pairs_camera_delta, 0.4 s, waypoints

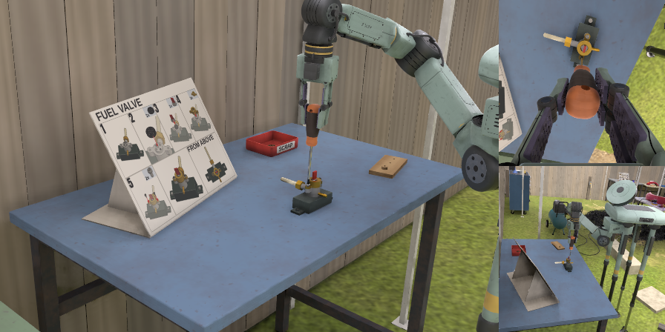R 152 -115 1442, -4 93 35, 90 19 -40, 32. Base. Camera 631, 3 -94 -35

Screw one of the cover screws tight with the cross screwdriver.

position x=+0 y=-6 z=-2 rotation rx=-0.1 ry=-0.4 rz=+0.0 grip=-32 | base forward=+0 left=+0 turn_left=+0.0
